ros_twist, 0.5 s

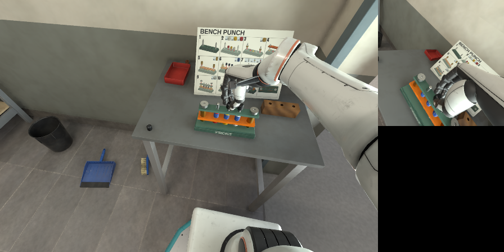R 514 112 146, 6 4 -100, 90 42 7, 9, tips 21 47 176, 35 77 178, 9 78 177, -14 61 80, -31 59 72. Base. Camera 15 171 597, 62 12 -78, 19 -98 0

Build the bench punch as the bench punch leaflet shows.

twist: {linear: {x: 0.001, y: 0.001, z: 0.015}, angular: {x: 0.00, y: 0.00, z: 0.00}}
gripper: {position: 0.000}
thumb: {thumb_x: -0.002, thumb_y: -0.015, thumb_z: 0.009}
index: {index_x: 0.001, index_y: 0.009, index_z: 0.004}
middle: {middle_x: 0.001, middle_y: 0.005, middle_z: 0.003}
ring: {ring_x: 0.000, ring_y: 0.000, ring_z: 0.000}
little: {little_x: 0.000, little_y: 0.000, little_z: 0.000}
cmd_vel: {linear: {x: 0.000, y: 0.000}, angular: {z: 0.000}}
